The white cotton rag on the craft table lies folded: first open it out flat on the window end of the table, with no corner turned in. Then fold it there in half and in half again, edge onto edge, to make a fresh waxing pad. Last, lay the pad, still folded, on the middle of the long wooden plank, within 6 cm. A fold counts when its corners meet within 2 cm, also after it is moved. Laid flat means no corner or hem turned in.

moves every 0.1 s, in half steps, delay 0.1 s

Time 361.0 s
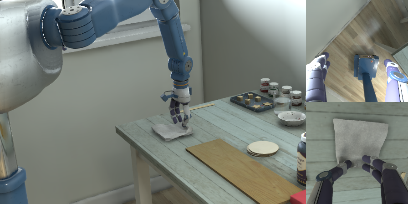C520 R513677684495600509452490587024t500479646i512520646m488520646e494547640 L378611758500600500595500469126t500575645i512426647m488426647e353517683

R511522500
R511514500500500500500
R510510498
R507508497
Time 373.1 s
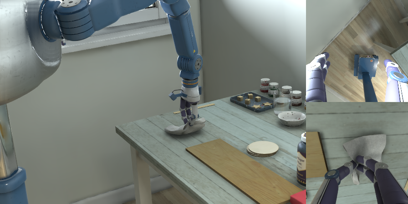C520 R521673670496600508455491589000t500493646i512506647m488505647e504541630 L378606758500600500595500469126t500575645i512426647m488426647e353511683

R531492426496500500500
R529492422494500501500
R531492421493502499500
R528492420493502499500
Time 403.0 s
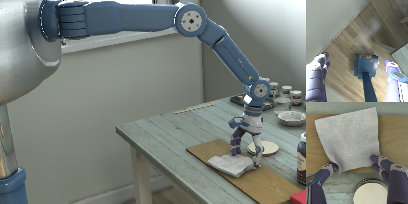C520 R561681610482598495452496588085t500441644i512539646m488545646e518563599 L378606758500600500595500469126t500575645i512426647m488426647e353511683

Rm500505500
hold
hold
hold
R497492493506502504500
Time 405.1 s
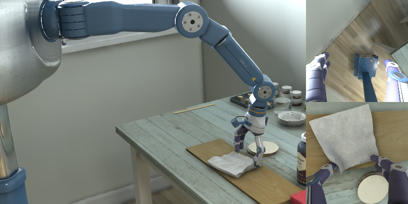C520 R563679610481598506463487592088t500441644i512539646m488552646e519562594 L378606758500600500595500469126t500575645i512426647m488426647e353511683

R505484487
hold
hold
hold
hold
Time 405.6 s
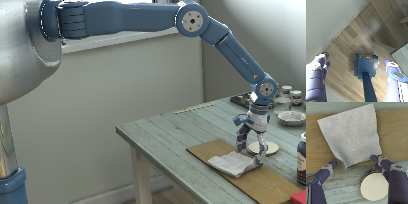C520 R565678608482598503462490592088t500440644i512539646m488552646e519562593 L378606758500600500595500469126t500575645i512426647m488426647e353511683

hold
R498492494
hold
R496494495
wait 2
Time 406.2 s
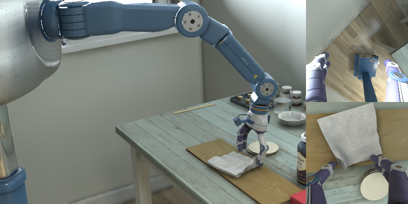C520 R565678608482598503462490592088t500440644i512539646m488552646e519562594 L378606758500600500595500469126t500575645i512426647m488426647e353511683

Rm500492500
hold
Rm500492500
Rm500494500
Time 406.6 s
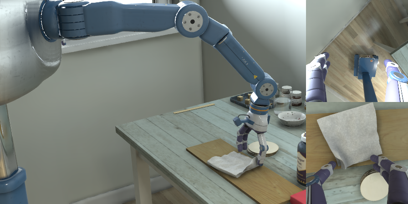C520 R565678608482598503462490592085t500440644i512539646m488546646e519562594 L378606758500600500595500469126t500575645i512426647m488426647e353511683

hold
hold
hold
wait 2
R488498498496484500500
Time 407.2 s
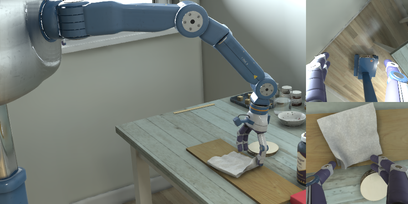C520 R565678608482598503462490592083t500440644i512539646m488541646e519562594 L378606758500600500595500469126t500575645i512426647m488426647e353511683

R481506502491470500500
R481508502489474500500
R485506500491484500500
R490504498
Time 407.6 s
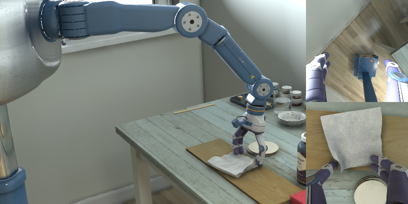C520 R563680609482598495448495586083t500440644i512539646m488541646e518563598 L378606758500600500595500469126t500575645i512426647m488426647e353511683

R494502492497498499500
hold
R495500493
hold
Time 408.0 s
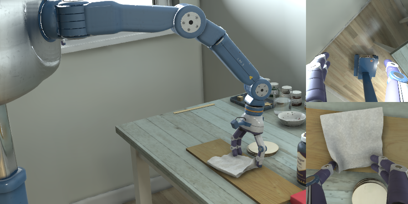C520 R562681609482598493445496584083t500440644i512539646m488542646e518564600 L378606758500600500595500469126t500575645i512426647m488426647e353511683

Rm500499501
hold
Rm500498501
R497498493m500497502
R498496490498502505500
R499496492499500513500
R497496493497498514500m500498500
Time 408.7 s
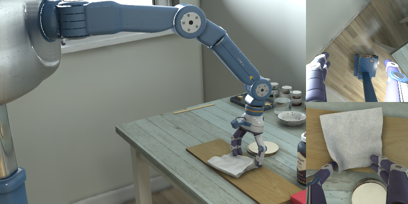C520 R562681609481598493446495584083t500440644i512539646m488541647e517565600 L378606758500600500595500469126t500575645i512426647m488426647e353511683

R492496497495496509500m500499499
R492498497495498504500m500501499
R491498495496500500500
R491498495m500503500
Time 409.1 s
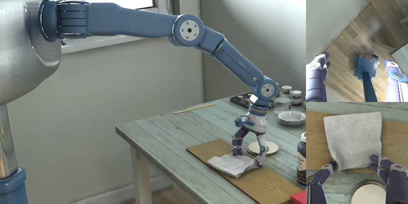C520 R563681609474596490445494583082t500440644i512539646m488539647e515573603 L378606758500600500595500469126t500575645i512426647m488426647e353511683

Rm500504500
Rm500505501
hold
Rm500504501
hold
hold
Rm500503501
hold
Rm500502501
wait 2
Rm500508500
hold
Rm500508500
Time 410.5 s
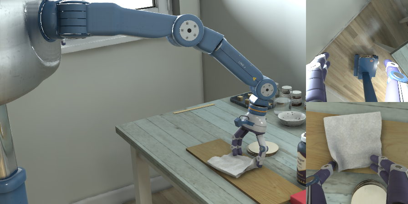C520 R562681609474596489445495583082t500440644i512539646m488540646e515572603 L378606758500600500595500469126t500575645i512426647m488426647e353511683

Rm500508500
Rm500508500
Rm500508499
Rm500508499
